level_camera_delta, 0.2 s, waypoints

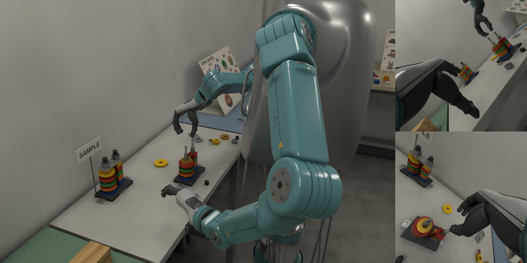R -43 546 1122, -1 100 -1, -86 -1 51, 38, tips 15 20 125, 22 73 125, 4 73 125. L -57 628 782, -41 77 49, 49 64 -59, 96, tips 15 12 123, 21 -106 124, 4 -106 125. Base. Camera 710, 0 44 90, 100 0 0

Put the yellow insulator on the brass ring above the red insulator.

R461498520500510499504t500498500i500502500m500502500 L500500500 B500500500
